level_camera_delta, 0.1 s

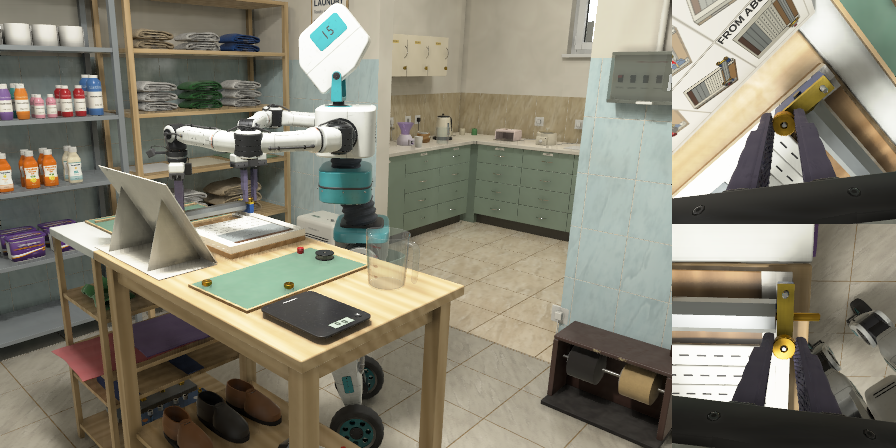R -317 470 2075, 0 100 0, 80 0 60, 23. L -522 470 1875, 0 100 0, -18 0 98, 23. Base. Camera 572, 0 26 96, 100 -1 0

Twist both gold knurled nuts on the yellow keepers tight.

R500500500500545500514 L501500501500545499515 B500500500
